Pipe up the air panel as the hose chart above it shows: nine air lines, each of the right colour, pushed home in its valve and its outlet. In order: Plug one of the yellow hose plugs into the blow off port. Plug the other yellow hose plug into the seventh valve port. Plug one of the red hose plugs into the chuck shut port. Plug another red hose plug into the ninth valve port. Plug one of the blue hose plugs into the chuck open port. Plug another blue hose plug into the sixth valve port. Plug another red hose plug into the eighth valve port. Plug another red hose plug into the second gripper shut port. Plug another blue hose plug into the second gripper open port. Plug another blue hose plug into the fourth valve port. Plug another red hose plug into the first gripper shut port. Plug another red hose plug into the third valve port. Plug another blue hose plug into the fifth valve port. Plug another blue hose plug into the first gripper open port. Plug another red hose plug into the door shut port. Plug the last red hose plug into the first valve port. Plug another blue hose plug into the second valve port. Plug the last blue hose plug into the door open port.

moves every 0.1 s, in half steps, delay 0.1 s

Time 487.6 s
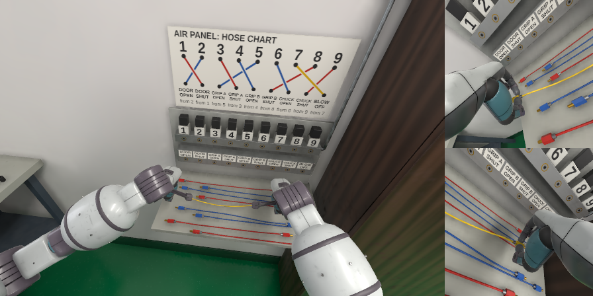C539 R559664366517598508516490598000t526546633i527573636m509556579e578631227 L457664377485598511493510401000t524456633i528429635m509444579e365655299

R502542500 L500532500t500495498i501506497
R500538500 L500526500t499498499i500504498
R500536500500500498500 L502524500t500498499
R500530500 L502520500m500500501
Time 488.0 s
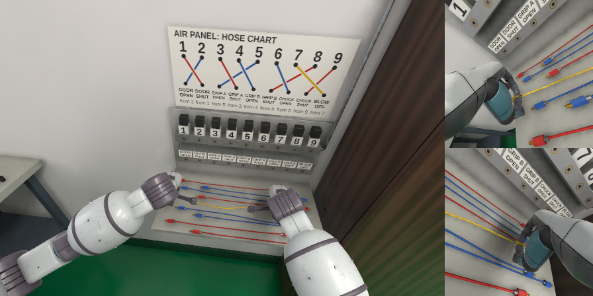C539 R560673366518598506521490597000t526546633i527573636m509556579e575635227 L456671377484598510499510401000t524456633i528429635m509444579e366657298

R500520500 L500514500
R500510500 L500508500
R500506500
hold
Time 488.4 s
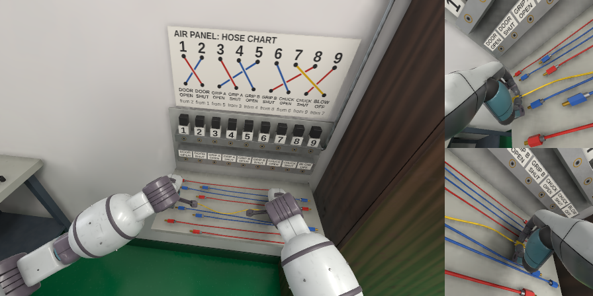C539 R560677366519598506521490597000t526546633i527573636m509556579e574636226 L457674377484598510499510401000t524456633i527429635m509444580e366657296

hold
hold
hold
L500498502
hold
